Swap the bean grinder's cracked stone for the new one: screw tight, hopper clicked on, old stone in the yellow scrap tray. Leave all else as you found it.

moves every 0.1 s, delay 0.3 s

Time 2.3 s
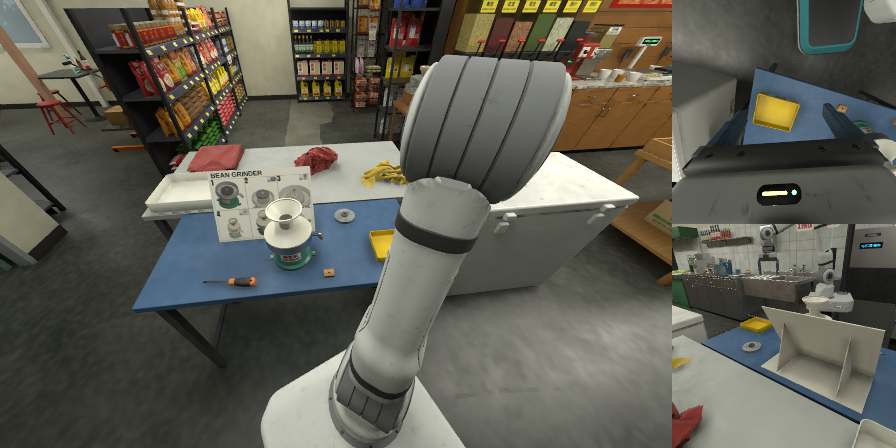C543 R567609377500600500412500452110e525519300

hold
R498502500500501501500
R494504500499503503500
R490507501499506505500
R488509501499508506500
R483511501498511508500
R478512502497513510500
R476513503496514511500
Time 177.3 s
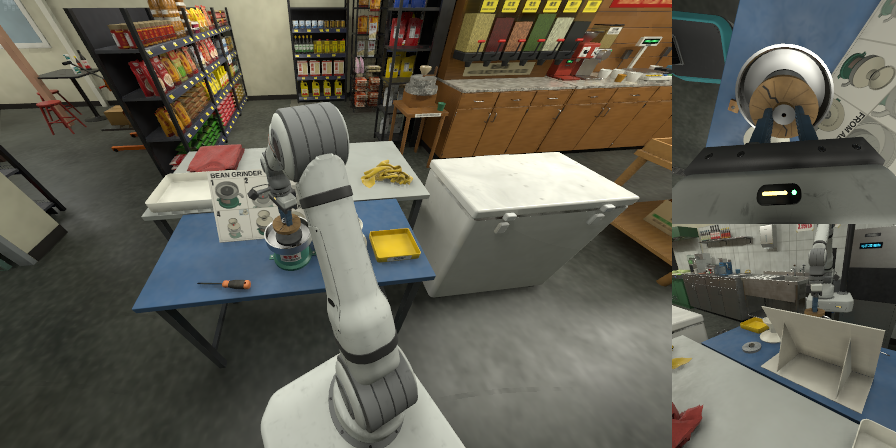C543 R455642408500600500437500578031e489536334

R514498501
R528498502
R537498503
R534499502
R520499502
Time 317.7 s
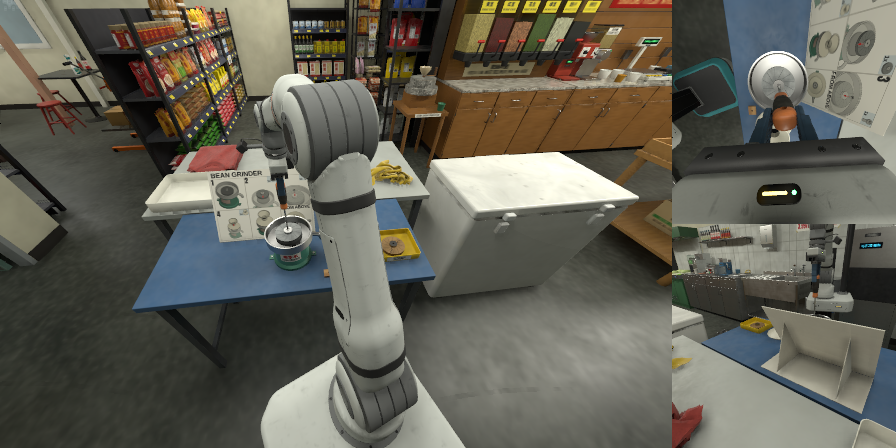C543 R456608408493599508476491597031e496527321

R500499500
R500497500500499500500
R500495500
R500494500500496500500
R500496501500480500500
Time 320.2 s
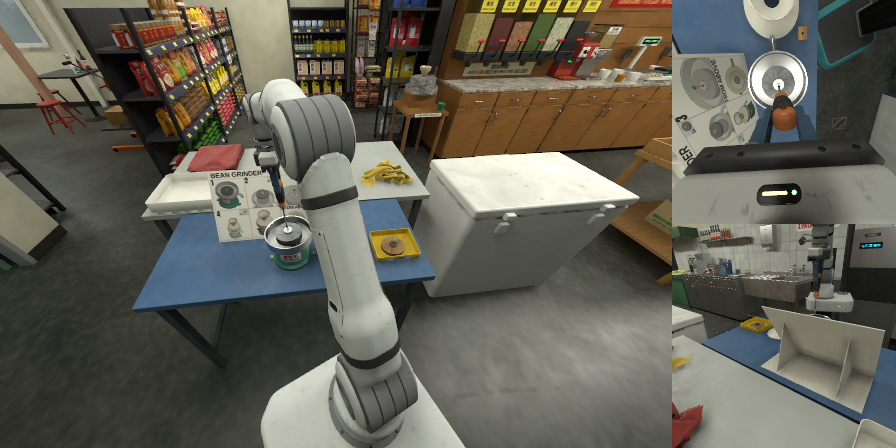C543 R453607407506600492519491402031e490533329

R502499499501450500500
R502499499500449500500
R502500500500449500500
R502500500500450500500
R502499500500454500500
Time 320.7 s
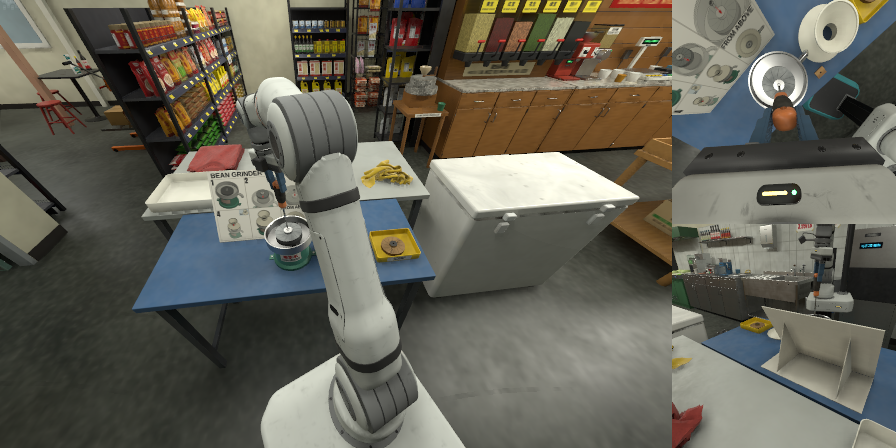C543 R454607406510600500589491455031e490530326

R501499500500471500500
R500499500500488500500
R500500500
hold
hold
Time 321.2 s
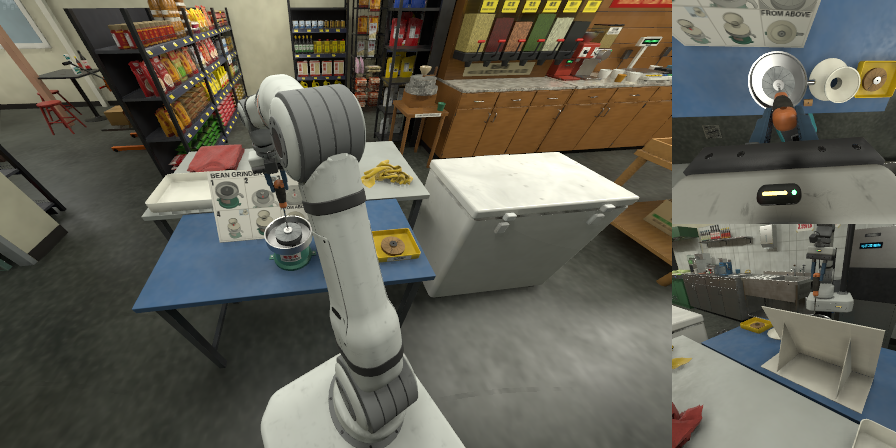C543 R455607406508600506597491523031e492528322

R500501500
R500502500
R500503500500501500500
R500503500500502500500
R499503499500504500500
R499503499500508500500
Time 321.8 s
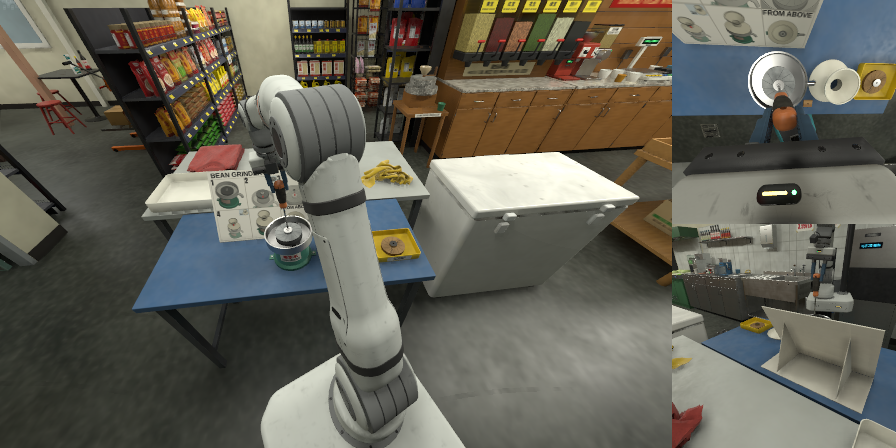C543 R455607406508600507597491524031e492528322

R499502499500515500500
R499503500500523500500
R499504500500530500500
R499504500500534500500
R499503500500536500500
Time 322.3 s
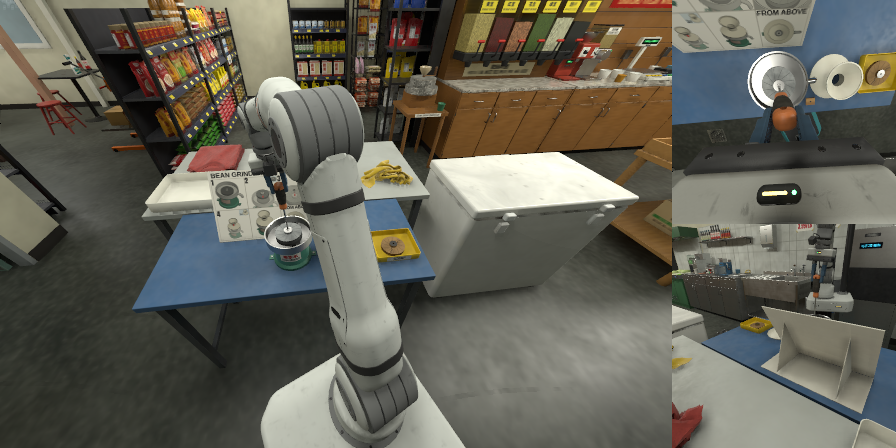C543 R454608406508599506599491512031e492529323

R499503501499537500500
R499503501499538500500
R500503500500538500500
R500503500500537500500
R500504500500537500500
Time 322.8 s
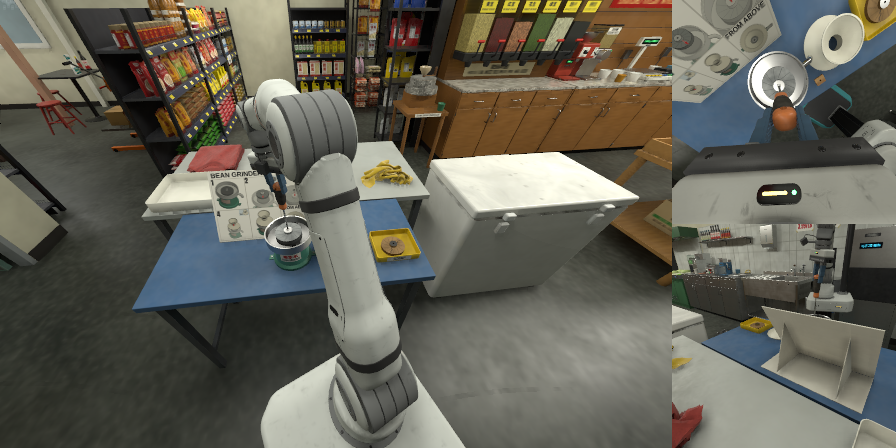C543 R453608406510599500589491455031e490531326

R499504501499537500500
R500504501499535500500
R500504500499523500500
hold
hold
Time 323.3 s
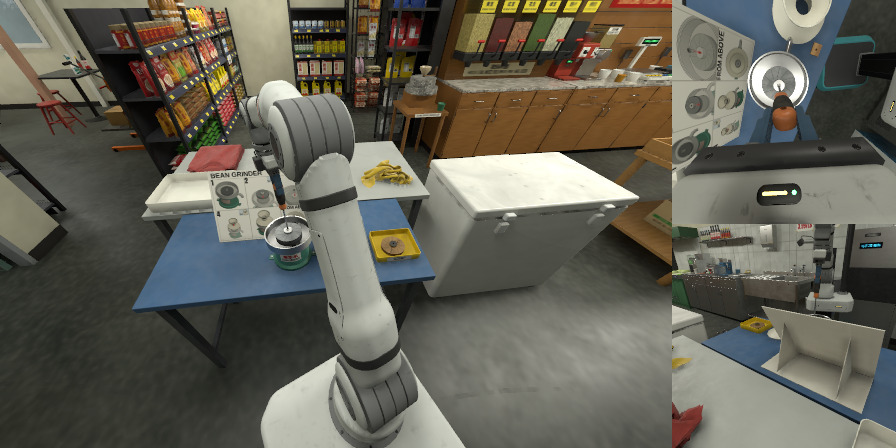C543 R453608407508600494543491410031e490532329

hold
R500504500499514500500
R500504501499529500500
R500504501499537500500
R500505501499537500500
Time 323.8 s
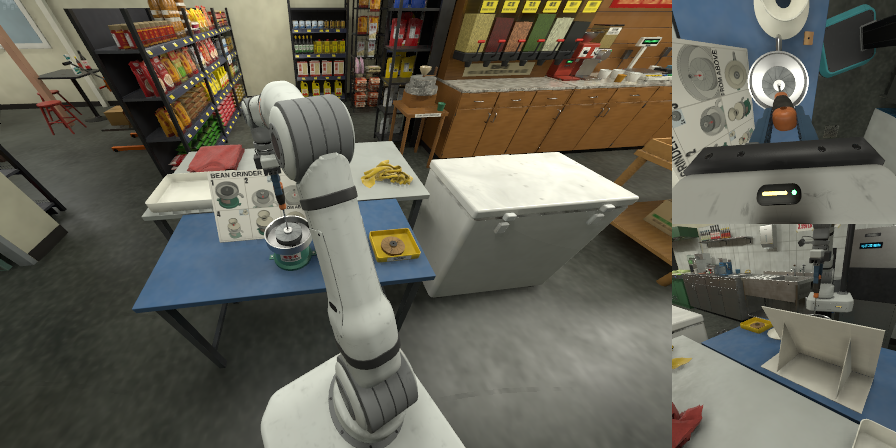C543 R453608407507600493524492403031e490532329

R500505500499537500500
R500505500499537500500
R500505501499537500500
R500505501499537500500
R501505501499537501500
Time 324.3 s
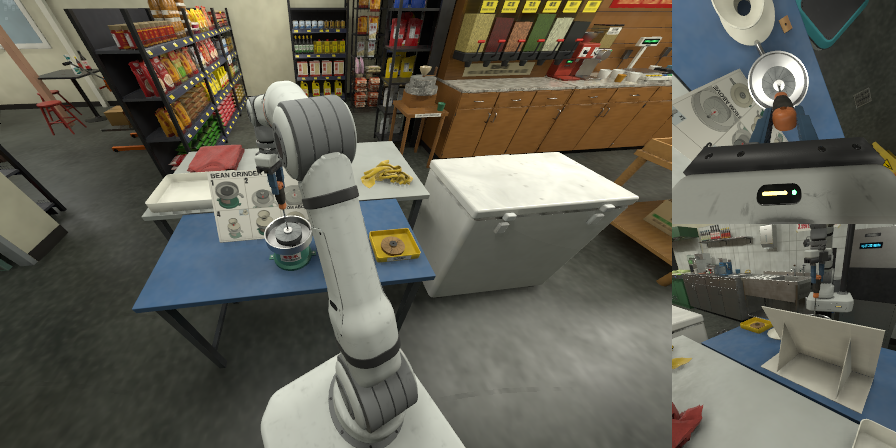C543 R453608408501600491467492406031e491533331

R501504500499537501500
R501504500499538500500
R500504500499536500500
R500504500499523501500
R500504500499510501500
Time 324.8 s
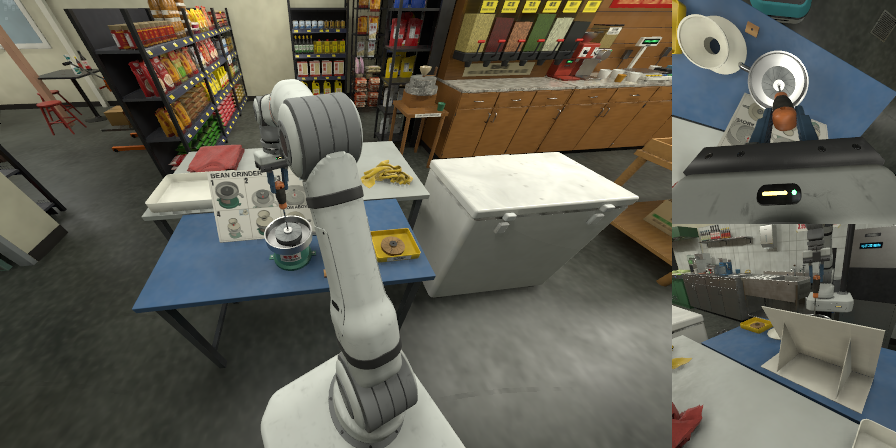C543 R453608409495600492417491445031e493532330

hold
hold
hold
hold
hold
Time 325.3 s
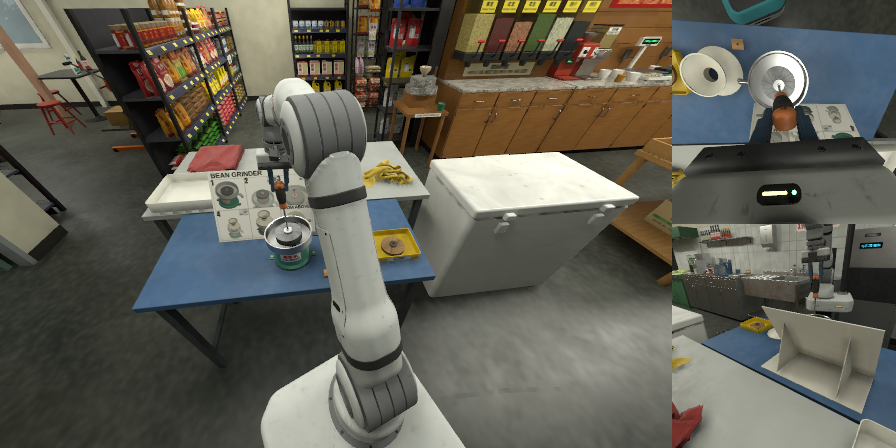C543 R454608409493600494404492475031e494531328

hold
hold
R500505499
R500506499
R500507500
R499508500
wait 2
R499508500499509500500
